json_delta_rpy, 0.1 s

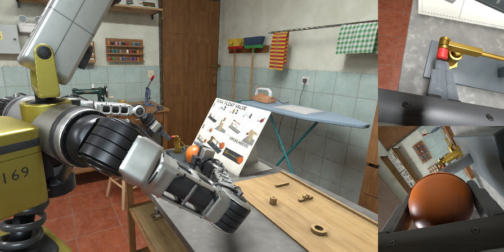R 588 -24 90, 53 85 0, -27 16 -95, 79. L 680 201 90, 60 -36 -72, -52 -86 0, 0. Base. Camera -221 -601 472, 77 58 -26, 60 -80 1

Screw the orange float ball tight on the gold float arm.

{"right": {"position": {"x": -0.6, "y": 0.3, "z": 0.5}, "rotation": {"roll": 0.4, "pitch": 0.1, "yaw": 0.0}, "grip": 0.86}}
